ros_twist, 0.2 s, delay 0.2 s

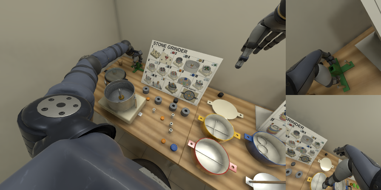R 550 3 397, 0 0 -100, 100 0 0, 96, tips 15 -12 123, 21 106 124, 4 106 125, -13 107 122, -28 104 102. L 659 569 47, 0 0 -100, -99 -14 0, 42, tips 15 -18 124, 24 -75 125, 7 -75 125, -10 -40 66, -21 -39 60. Base. Head 40 52. Camera 108 49 586, 48 40 -78, 64 -77 0

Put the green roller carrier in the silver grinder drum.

right_twist: {linear: {x: 0.000, y: 0.000, z: 0.000}, angular: {x: 0.00, y: 0.00, z: 0.00}}
right_gripper: {position: 0.096}
right_thumb: {thumb_x: 0.000, thumb_y: 0.000, thumb_z: 0.000}
right_index: {index_x: 0.000, index_y: 0.000, index_z: 0.000}
right_middle: {middle_x: 0.000, middle_y: 0.000, middle_z: 0.000}
right_ring: {ring_x: 0.000, ring_y: 0.000, ring_z: 0.000}
right_little: {little_x: 0.000, little_y: 0.000, little_z: 0.000}
left_twist: {linear: {x: 0.000, y: 0.000, z: 0.000}, angular: {x: 0.00, y: 0.00, z: 0.00}}
left_gripper: {position: 0.032}
left_thumb: {thumb_x: -0.001, thumb_y: -0.026, thumb_z: 0.000}
left_index: {index_x: 0.000, index_y: 0.023, index_z: -0.001}
left_middle: {middle_x: 0.002, middle_y: 0.023, middle_z: -0.001}
left_ring: {ring_x: 0.000, ring_y: 0.000, ring_z: 0.000}
left_little: {little_x: 0.000, little_y: 0.000, little_z: 0.000}
cmd_vel: {linear: {x: 0.000, y: 0.000}, angular: {z: 0.00}}
head: {pan: 0.00, tilt: 0.00}
